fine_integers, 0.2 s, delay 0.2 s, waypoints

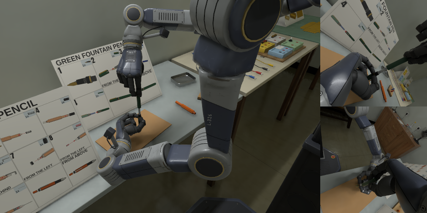R 415 163 209, -1 -4 -100, -67 74 -2, 3, tips 15 38 124, 24 58 125, 6 56 125, -10 43 56, -22 42 51. L 408 159 98, 4 -100 6, -99 -3 11, 0, tips 18 -35 106, 19 -55 108, 6 -45 63, -10 -43 57, -20 -38 54. Base. Camera -101 520 611, 60 -53 -60, -66 -75 0
41462,16323,20876,11285,-29093,460,339,1511,3848,12401,2408,5772,12533,637,5601,12454,-1019,4274,5605,-2187,4166,5130,40824,15885,9848,12389,-10742,11810,12,1769,-3507,10601,1931,-5546,10833,644,-4492,6287,-983,-4284,5679,-2008,-3814,5402,0,0,0

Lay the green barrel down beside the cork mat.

45697,16579,21876,3209,-31095,267,0,1631,4937,12044,2248,5083,12297,625,5274,12322,-960,4159,5617,-2133,4121,5212,40890,15857,9772,12430,-10726,11860,0,1963,-5276,9480,2227,-3854,9570,641,-4497,6351,-1018,-4227,5667,-1932,-3814,5441,-43,-49,-2
